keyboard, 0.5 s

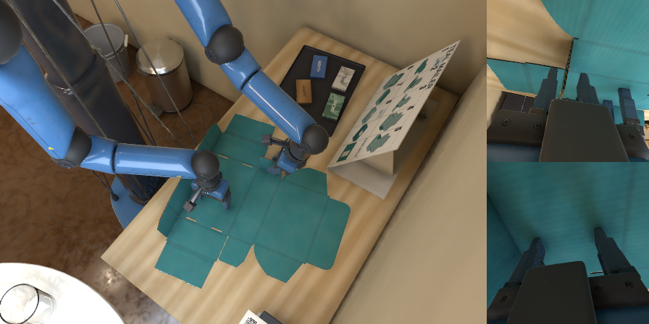R -135 1098 459, 0 100 0, 92 0 -39, 75. L 49 1048 546, -39 91 17, -39 0 -92, 31. Base. Camera 1912, -4 88 47, 100 4 0

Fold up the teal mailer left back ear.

L> f1 x15
